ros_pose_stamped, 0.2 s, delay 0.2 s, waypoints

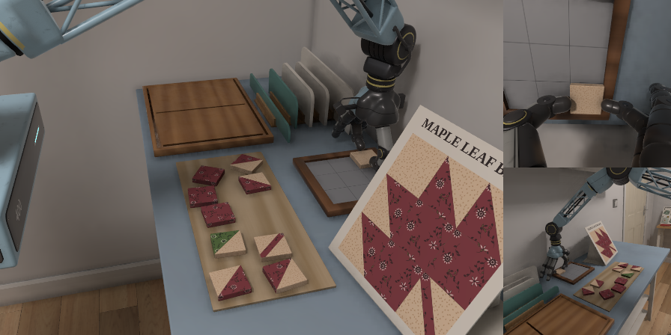R 844 266 26, 0 4 -100, -1 100 4, 47, tips 0 -38 159, 30 111 167, 0 33 160, -30 110 167. Camera 333 -595 598, 22 82 -53, 97 -26 1
pose: {position: {x: 0.8444, y: 0.2660, z: 0.0264}, orientation: {x: 0.003, y: -1.000, z: -0.019, w: 0.001}}
gripper: {position: 0.0475}
thumb: {thumb_x: 0.0000, thumb_y: -0.0377, thumb_z: 0.1585}
index: {index_x: 0.0303, index_y: 0.1111, index_z: 0.1674}
middle: {middle_x: 0.0000, middle_y: 0.0331, middle_z: 0.1604}
ring: {ring_x: -0.0303, ring_y: 0.1104, ring_z: 0.1672}

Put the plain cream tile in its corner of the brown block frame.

pose: {position: {x: 0.8446, y: 0.2665, z: 0.0260}, orientation: {x: 0.003, y: -1.000, z: -0.019, w: 0.000}}
gripper: {position: 0.0529}
thumb: {thumb_x: 0.0000, thumb_y: -0.0399, thumb_z: 0.1627}
index: {index_x: 0.0303, index_y: 0.1107, index_z: 0.1677}
middle: {middle_x: 0.0000, middle_y: 0.0359, middle_z: 0.1624}
ring: {ring_x: -0.0303, ring_y: 0.1112, ring_z: 0.1668}
